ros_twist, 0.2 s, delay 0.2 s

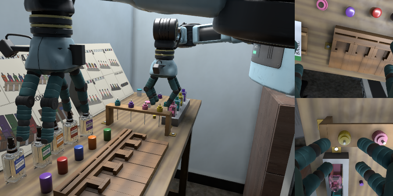R 381 -71 106, 0 0 -100, 98 -20 0, 32, tips 18 -24 131, 19 24 131, -19 24 131, -19 -24 131. L 539 285 165, 0 0 -100, 0 -100 0, 112, tips 19 66 131, 19 -66 131, -19 -66 131, -19 66 131. Base. Camera 349 613 301, 11 -96 -27, -99 -13 4

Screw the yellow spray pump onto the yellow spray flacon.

right_twist: {linear: {x: -0.004, y: 0.001, z: -0.022}, angular: {x: 0.00, y: 0.00, z: 0.00}}
right_gripper: {position: 0.032}
right_thumb: {thumb_x: 0.000, thumb_y: 0.000, thumb_z: 0.000}
right_index: {index_x: 0.000, index_y: 0.000, index_z: 0.000}
right_middle: {middle_x: 0.000, middle_y: 0.000, middle_z: 0.000}
right_ring: {ring_x: 0.000, ring_y: 0.000, ring_z: 0.000}
left_twist: {linear: {x: 0.000, y: 0.000, z: 0.000}, angular: {x: 0.00, y: 0.00, z: 0.00}}
left_gripper: {position: 0.112}
left_thumb: {thumb_x: 0.000, thumb_y: 0.000, thumb_z: 0.000}
left_index: {index_x: 0.000, index_y: 0.000, index_z: 0.000}
left_middle: {middle_x: 0.000, middle_y: 0.000, middle_z: 0.000}
left_ring: {ring_x: 0.000, ring_y: 0.000, ring_z: 0.000}
cmd_vel: {linear: {x: 0.000, y: 0.000}, angular: {z: 0.00}}
